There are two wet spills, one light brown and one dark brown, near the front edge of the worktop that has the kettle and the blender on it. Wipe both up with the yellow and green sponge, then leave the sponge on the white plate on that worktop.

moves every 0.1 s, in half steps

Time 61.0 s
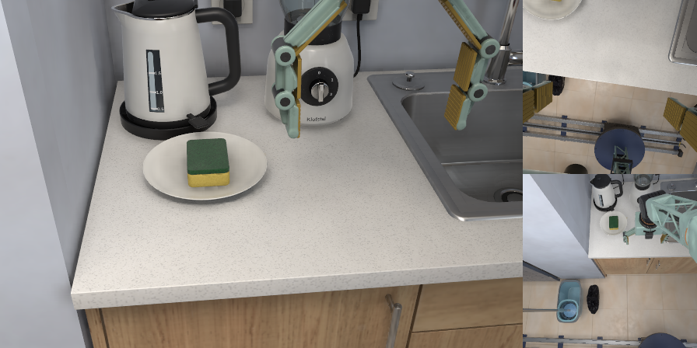C535 R531583390500600500599500512175e566425304

hold
hold
hold
hold
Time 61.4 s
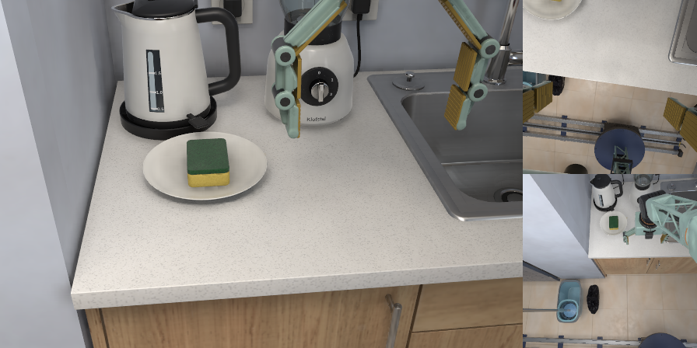C535 R531583390500600500599500512175e566425304

hold
hold
hold
hold
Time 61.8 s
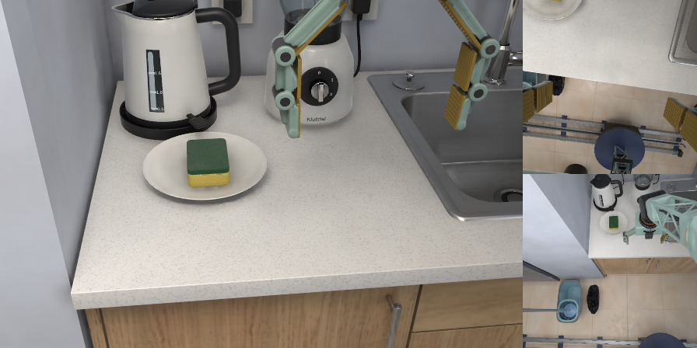C535 R531583390500600500599500512175e566425304

hold
hold
hold
hold
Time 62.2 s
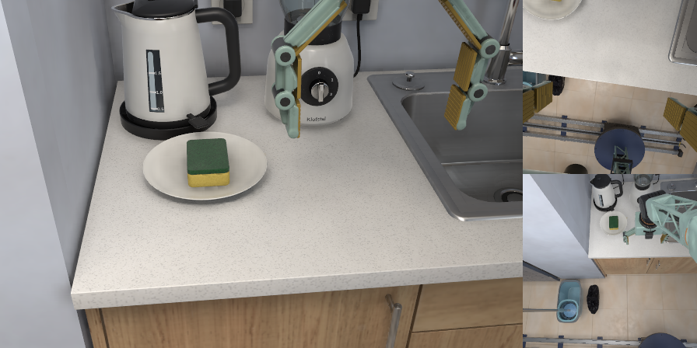C535 R531583390500600500599500512175e566425304

hold
hold
hold
hold
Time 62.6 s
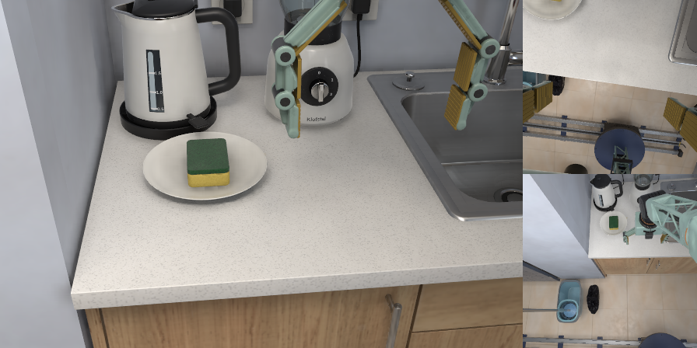C535 R531583390500600500599500512175e566425304

hold
hold
hold
hold
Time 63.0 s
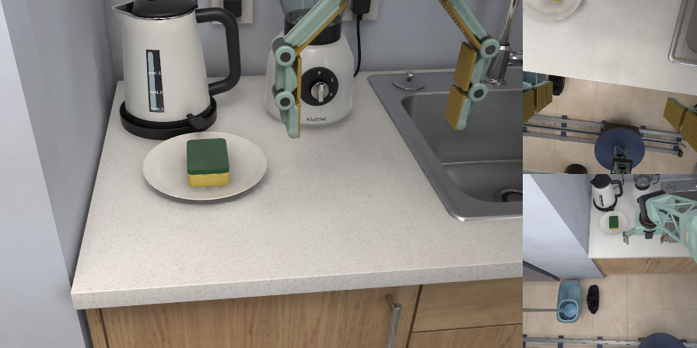C535 R531583390500600500599500512175e566425304

hold
hold
hold
hold
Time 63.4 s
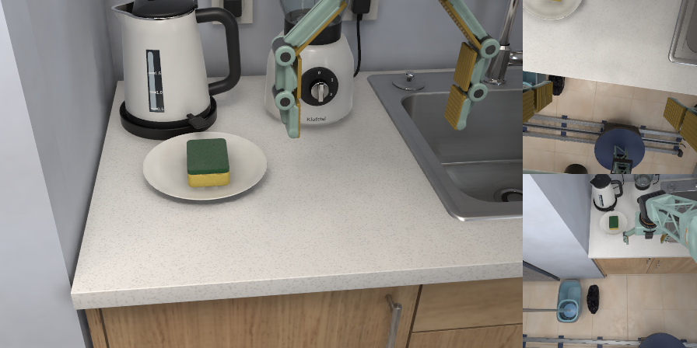C535 R531583390500600500599500512175e566425304

hold
hold
hold
hold
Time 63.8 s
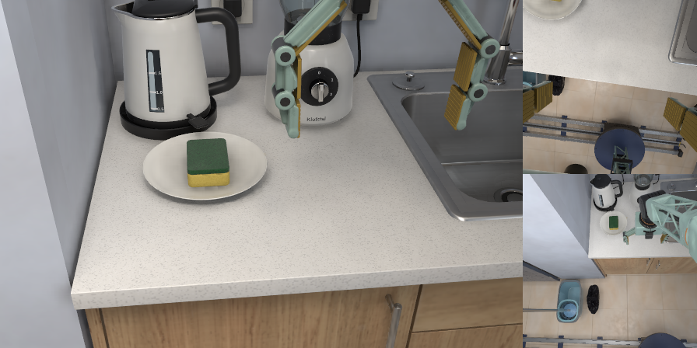C535 R531583390500600500599500512175e566425304

hold
hold
hold
hold
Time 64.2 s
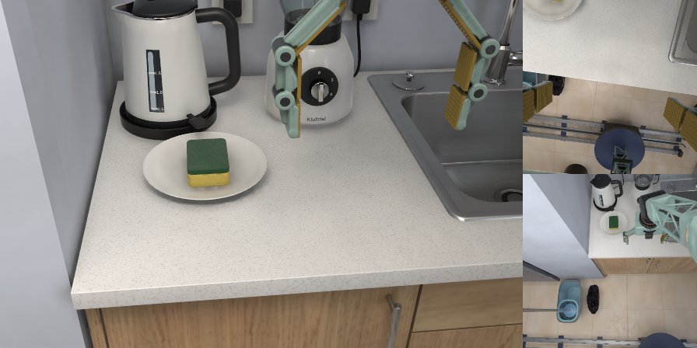C535 R531583390500600500599500512175e566425304

done
